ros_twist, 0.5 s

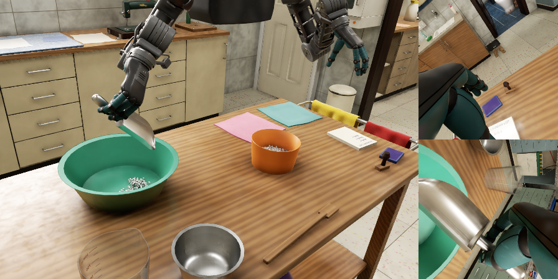R 250 -635 257, -46 -62 -64, 89 -31 -34, 0, tips 17 44 124, 22 61 123, 6 33 83, -13 58 123. L 397 166 288, 0 0 -100, -100 0 0, 96, tips 15 12 123, 21 -106 124, 4 -106 125, -13 -107 122. Camera 997 -955 602, -67 58 -47, 63 77 5

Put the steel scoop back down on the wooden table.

right_twist: {linear: {x: 0.056, y: 0.123, z: -0.006}, angular: {x: 0.09, y: -0.38, z: -0.61}}
right_gripper: {position: 0.000}
right_thumb: {thumb_x: 0.000, thumb_y: 0.000, thumb_z: 0.000}
right_index: {index_x: 0.000, index_y: 0.000, index_z: 0.000}
right_middle: {middle_x: 0.000, middle_y: 0.000, middle_z: 0.000}
right_ring: {ring_x: 0.000, ring_y: 0.000, ring_z: 0.000}
left_twist: {linear: {x: 0.000, y: 0.000, z: 0.000}, angular: {x: 0.00, y: 0.00, z: 0.00}}
left_gripper: {position: 0.096}
left_thumb: {thumb_x: 0.000, thumb_y: 0.000, thumb_z: 0.000}
left_index: {index_x: 0.000, index_y: 0.000, index_z: 0.000}
left_middle: {middle_x: 0.000, middle_y: 0.000, middle_z: 0.000}
left_ring: {ring_x: 0.000, ring_y: 0.000, ring_z: 0.000}
